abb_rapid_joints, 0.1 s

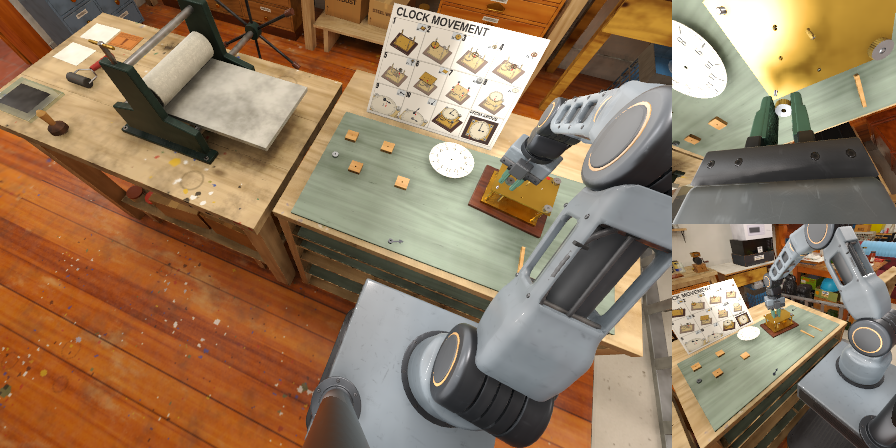R joints 5 35 97 0 48 -161, 542 -43 137, 0 -1 -100, -40 -91 0, 19. Torso joints 522. Base. Camera -3 191 729, 40 17 -90, 39 -92 0
MoveAbsJ [5.0,34.9,97.0,-0.4,48.0,-161.0], vmax, fine, tool0;
g_MoveTo 18.8;
Set_torso [522.5];
Set_base [0.0,0.0,0.0];

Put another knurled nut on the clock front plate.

MoveAbsJ [3.9,36.2,96.9,0.3,47.1,-166.3], vmax, fine, tool0;
g_MoveTo 0.0;
